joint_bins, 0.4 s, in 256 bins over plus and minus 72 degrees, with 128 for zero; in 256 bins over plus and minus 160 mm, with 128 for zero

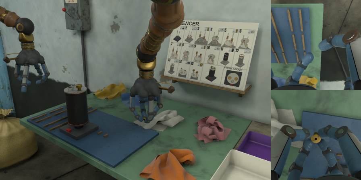R joints 42 69 -119 79 71 -59 -95, 682 -252 95, 1 0 -100, -80 60 -1, 21, tips 0 -20 179, 21 0 179, 0 20 179, -20 0 178. L joints 65 77 -126 113 61 -63 14, 513 324 171, 0 0 -100, -70 71 0, 24, tips 0 22 163, 146 0 157, 0 -22 163, -146 0 158. Torso joints 621. Base. Camera -64 -776 540, 74 58 -33, 61 -79 0

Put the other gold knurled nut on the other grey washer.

125 137 127 149 128 123 107 7 128 130 127 125 128 126 128 124 126 131 128 126 128 128 128 128 128 128 128 31 128 128 128 128 128 128 128 128 128 128 128 128 128 128 128 128
